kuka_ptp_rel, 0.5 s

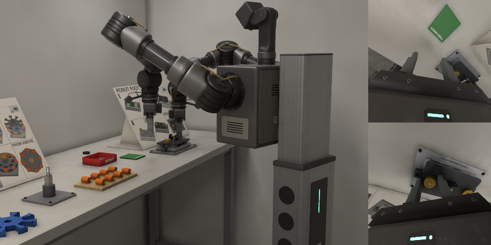R joints 110 -1 -111 88 -69 20 129, 516 -6 54, 0 0 -100, -78 63 0, 40. L joints 130 29 -126 126 -59 20 -131, 437 222 107, 0 0 -100, 74 -67 0, 58. Torso joints 650. Base. Camera -976 1394 430, 71 -68 -15, -69 -72 -1

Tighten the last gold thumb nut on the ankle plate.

R: PTP_REL {A1 7.20, A2 5.22, A3 1.30, A4 7.03, A5 -0.64, A6 4.78, A7 1.51}
R: GRIP(60.2)
L: PTP_REL {A1 0.24, A2 -0.09, A3 0.12, A4 -0.05, A5 -0.08, A6 0.32, A7 0.07}
SET_torso({t1 -1.8})
